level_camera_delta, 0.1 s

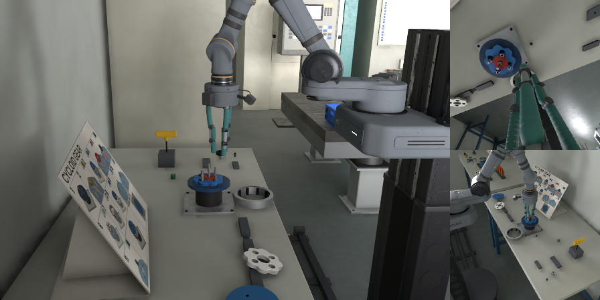R -6 377 1215, 0 100 0, -39 0 92, 29. Base. Camera 532, 0 30 95, 100 -2 0

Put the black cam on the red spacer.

R492497484500517500495
